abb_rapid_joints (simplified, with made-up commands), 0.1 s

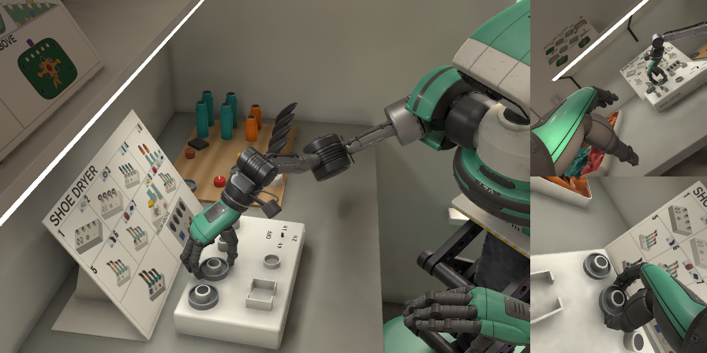R joints 77 22 -37 76 28 -86 32, 719 -173 71, 0 0 -100, 100 -9 0, 52, tips 15 11 125, 24 78 125, 6 78 125, -10 43 56, -22 42 51. L joints 30 56 10 114 101 -57 -29, 553 246 192, 41 -46 -79, -53 59 -62, 96, tips 15 12 123, 21 -106 124, 4 -106 125, -13 -107 122, -28 -104 102. Torso joints 130. Base. Camera 1053 578 806, -43 -72 -54, -86 51 1
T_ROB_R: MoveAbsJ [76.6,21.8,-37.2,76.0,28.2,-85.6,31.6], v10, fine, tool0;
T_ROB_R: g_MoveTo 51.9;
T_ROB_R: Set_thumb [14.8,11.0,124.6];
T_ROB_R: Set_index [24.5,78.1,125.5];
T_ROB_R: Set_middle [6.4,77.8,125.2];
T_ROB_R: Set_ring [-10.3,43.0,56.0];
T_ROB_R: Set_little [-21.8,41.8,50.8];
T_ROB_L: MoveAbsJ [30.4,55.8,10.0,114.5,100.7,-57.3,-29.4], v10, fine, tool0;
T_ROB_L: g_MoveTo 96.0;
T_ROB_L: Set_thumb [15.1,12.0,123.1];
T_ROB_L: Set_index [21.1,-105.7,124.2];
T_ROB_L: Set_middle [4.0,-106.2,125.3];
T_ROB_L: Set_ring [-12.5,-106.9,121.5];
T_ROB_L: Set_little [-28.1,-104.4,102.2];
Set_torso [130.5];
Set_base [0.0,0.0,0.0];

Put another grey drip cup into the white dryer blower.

T_ROB_R: g_MoveTo 54.8;
T_ROB_R: Set_thumb [14.8,9.2,124.7];
T_ROB_R: Set_index [23.8,79.6,125.5];
T_ROB_R: Set_middle [6.4,78.7,125.1];
T_ROB_R: Set_ring [-10.4,43.3,55.9];
T_ROB_R: Set_little [-21.3,41.8,50.7];
Set_base [0.2,0.0,0.0];
